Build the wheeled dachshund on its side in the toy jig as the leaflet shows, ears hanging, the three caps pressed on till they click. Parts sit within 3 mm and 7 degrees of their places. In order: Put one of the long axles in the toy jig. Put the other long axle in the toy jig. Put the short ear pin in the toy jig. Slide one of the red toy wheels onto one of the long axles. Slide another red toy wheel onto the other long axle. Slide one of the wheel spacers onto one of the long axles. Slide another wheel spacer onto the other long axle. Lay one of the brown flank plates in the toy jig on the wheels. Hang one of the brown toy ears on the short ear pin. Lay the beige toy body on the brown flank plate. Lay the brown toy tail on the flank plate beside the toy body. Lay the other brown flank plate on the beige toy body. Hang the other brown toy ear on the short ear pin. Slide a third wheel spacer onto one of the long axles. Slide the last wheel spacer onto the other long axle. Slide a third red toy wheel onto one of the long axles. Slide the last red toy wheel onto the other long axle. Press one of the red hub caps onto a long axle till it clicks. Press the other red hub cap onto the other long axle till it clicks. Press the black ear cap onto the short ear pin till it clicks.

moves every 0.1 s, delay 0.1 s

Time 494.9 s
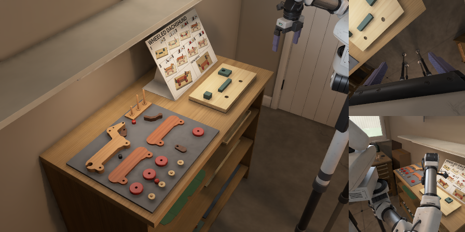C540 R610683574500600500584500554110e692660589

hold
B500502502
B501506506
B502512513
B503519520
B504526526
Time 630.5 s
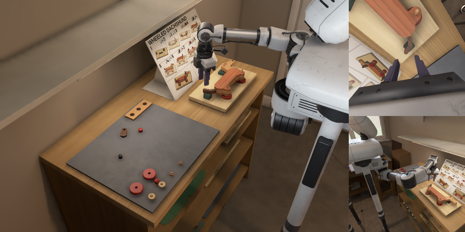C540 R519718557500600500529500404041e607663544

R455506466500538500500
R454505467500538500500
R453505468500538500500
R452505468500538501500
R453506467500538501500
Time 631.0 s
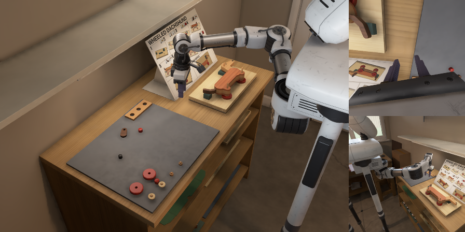C540 R498720542501600500470500405041e588659546

R453506467500538500500
R452506469500538500500
R452507469500538500500e449502489
R452507467500537501500
R452508467500537501500
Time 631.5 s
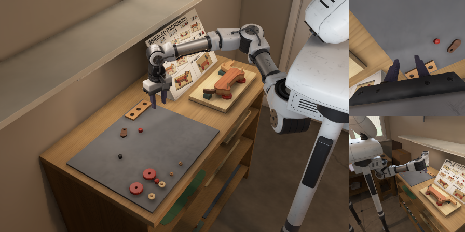C540 R474723526501600500417500444041e562657542

R452507469500538501500
R453506470500533500500
R455506469500523500500
R461508471501513500500
R470512478
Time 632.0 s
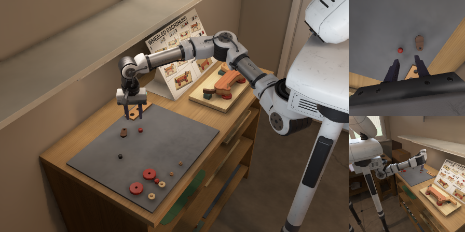C540 R448727509501600499400501500041e533660529

R481514487
R491516495500500501500
R498514499
R500509501
R500504501
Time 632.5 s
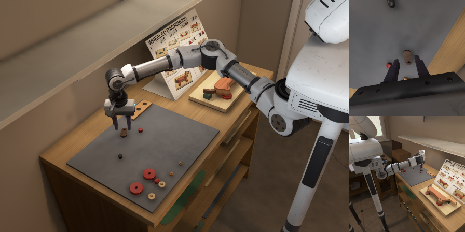C540 R441734504500600500400500503041e528663526

hold
hold
hold
R500503499
R499506499
R499509499
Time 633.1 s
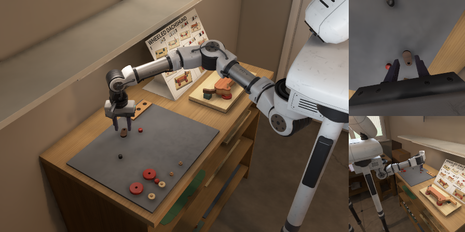C540 R441735504500600500400500502041e528664526

R499509500
R500510501
R500509501
R500507500
R499505500
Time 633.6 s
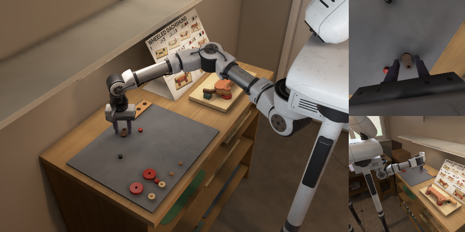C540 R440740505500600500400500502041e527667526

hold
R500501500
hold
R500500500500500500474
R500500500
hold
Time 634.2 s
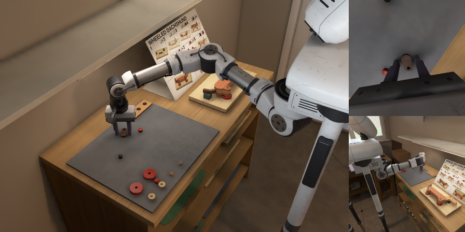C540 R440741504500600500400500502041e527667526

hold
hold
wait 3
R500498500
R500495500
R500489500
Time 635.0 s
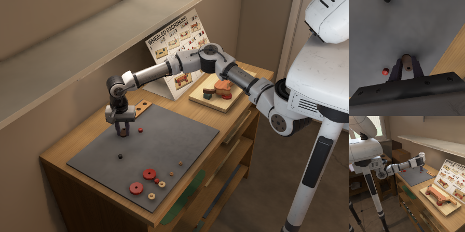C540 R440741504500600500400500502025e527667526

R502484501
R507480506
R515479514500499500500
R529486526500496500500
R541494535500493500500
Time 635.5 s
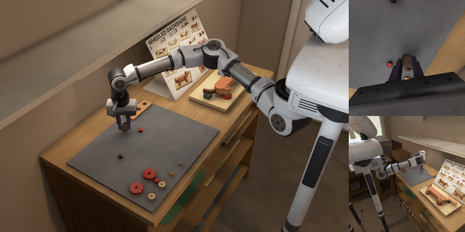C540 R443733507500600500400500502025e530662528

R550498541499490499500
R552497542499489499500
R551495544500488500500
R549494545500488500500
R547493546500488499500
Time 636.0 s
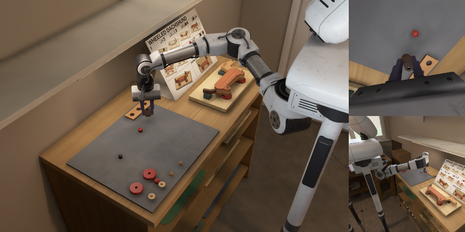C540 R467730526499600500401499485025e556658540

R545493544500488499500
R546491543500488500500
R548490543500489500500e549500505
R550489543500489499500e549500502
R551489543500488499500e547502500
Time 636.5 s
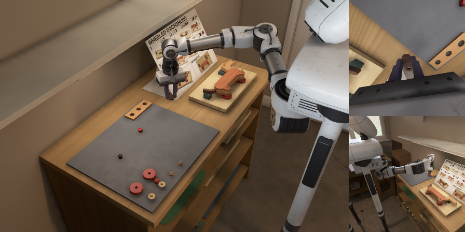C540 R494725551499600500407499463025e586657545

R551490544500488499500e545500497
R551490546500488500500
R550490546500488500500
R549488545500488500500
R547488544500488500500
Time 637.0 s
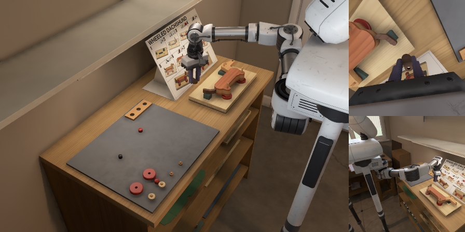C540 R517721571500600500416500446025e603657543

R547489544500488499500
R548491546501489499500
R548491546501489500500
R545492542500492500500
R540494536500495500500
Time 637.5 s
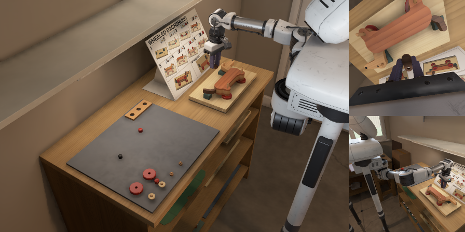C540 R544715595500600500429499429025e616659540

R532500528
R524506521
R513511511
R504513504
R500511501
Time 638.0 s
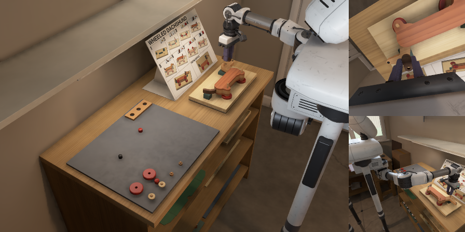C540 R557717606500600499431499427025e618662540

R500506501
hold
hold
hold
R500504500500499500500
R501508500
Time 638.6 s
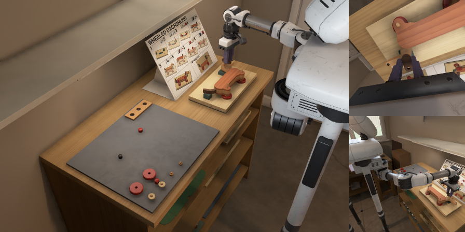C540 R557719606500600500431500427025e618662540

R501509500
R500507500
R500507500
R500508500
R501508500
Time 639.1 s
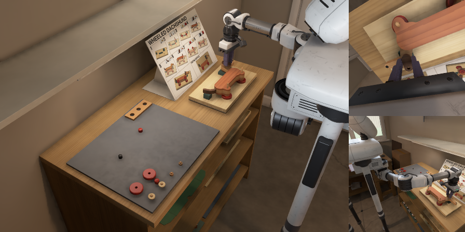C540 R557723606500600500432500427025e619665540

R500507499
R500505499
R500503500
hold
hold
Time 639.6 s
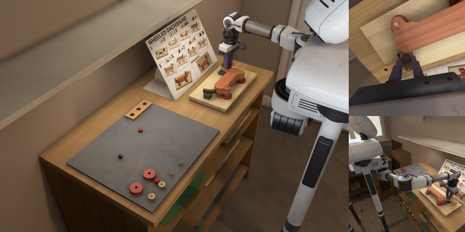C540 R557726606500600500432500427025e619666540

hold
R500500500500500500514
R500500500500500500511
hold
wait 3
R500497500
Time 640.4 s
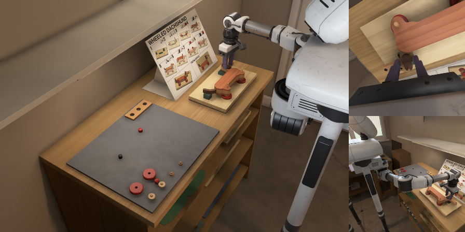C540 R557726606500600500432500427036e619666540

R501492500
R499482497
R496473491
R490474479500498500500
R485484463500494500500
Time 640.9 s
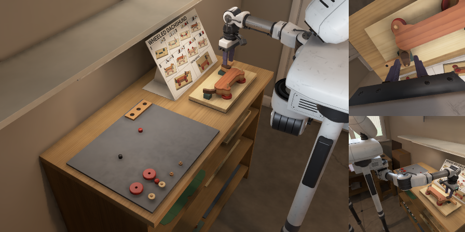C540 R555717602500600500433500426036e620661539

R479495451500489500505
R474500444500485500500
R472502440499482500500
R471503435499481500500
R471504433499480500497
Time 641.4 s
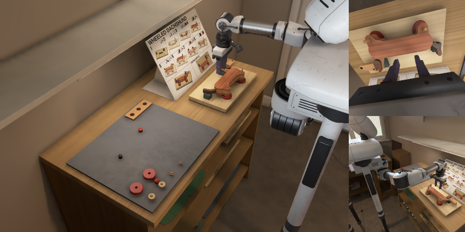C540 R542716574500600500454500411041e624657536

R472504434500480500500
R473504436500481500500e491501505
R472505436499481500500
R471506436499480500500
R471507436499480500500
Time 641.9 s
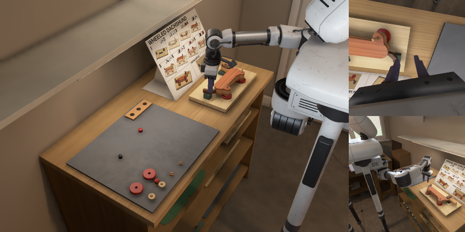C540 R528718542500600501486501401038e618656538

R471505436499481500500
R471503437499481500500
R471503438499481501500
R471503438499481501500
R471504439499481500500
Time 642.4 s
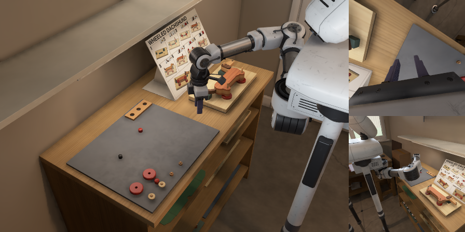C540 R513720510500600500520500402038e597655544

R470504438500481500500
R470505438500481500500
R471503437500481500500
R471503437499481500500
R470504437499480501500
